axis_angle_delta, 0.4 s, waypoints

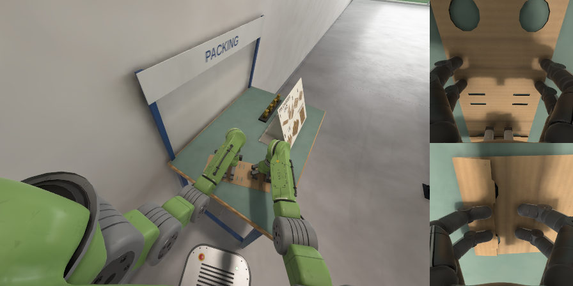R 533 -133 3, 1 5 -100, 2 100 5, 30, tips 18 -18 129, 18 28 133, -18 26 133, -18 -20 129. L 540 39 17, 0 0 -100, 100 -3 0, 106, tips 19 61 147, 18 -61 147, -18 -60 147, -18 61 147. Base. Head 14 50. Camera 102 18 752, 62 16 -77, 24 -97 0

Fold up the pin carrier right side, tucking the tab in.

right position: 0.0 -0.4 2.6; rotation: -0.99 0.15 0.00 2.7; gripper: 3.7; thumb: 0.0 -0.9 0.2; index: 0.0 -0.2 -0.2; middle: 0.0 -0.1 -0.2; ring: 0.0 -0.8 0.3
left position: -0.4 0.2 -1.5; rotation: 0.75 0.45 0.48 0.4; gripper: 9.1; thumb: 0.0 0.0 0.0; index: 0.0 0.7 0.2; middle: 0.0 -0.2 0.0; ring: 0.0 0.1 0.0
base: 0.0 0.0 0.0
